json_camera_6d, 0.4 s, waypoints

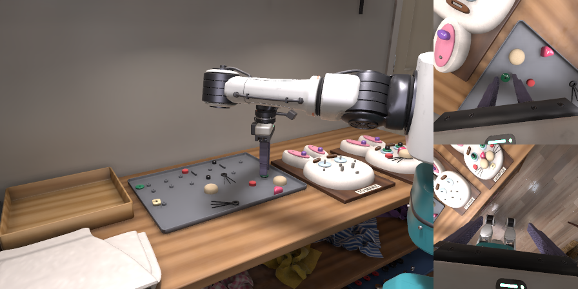R 676 -138 791, 3 94 33, 89 12 -43, 128. L 162 82 1113, 3 94 33, -28 32 -90, 39. Base. Camera 1238, -3 -94 -33
{"right": {"position": [0.676, -0.138, 0.791], "rotation": [0.446, -0.304, 0.842, 0.895, 0.122, -0.430], "gripper": 0.128}, "left": {"position": [0.162, 0.082, 1.113], "rotation": [0.959, 0.067, -0.274, -0.281, 0.321, -0.905], "gripper": 0.039}, "base": [0.000, 0.000, 0.000]}

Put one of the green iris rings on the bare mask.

{"right": {"position": [0.676, -0.137, 0.790], "rotation": [0.446, -0.304, 0.842, 0.895, 0.122, -0.430], "gripper": 0.128}, "left": {"position": [0.162, 0.096, 1.118], "rotation": [0.959, 0.067, -0.275, -0.281, 0.320, -0.905], "gripper": 0.033}, "base": [0.000, 0.000, 0.000]}
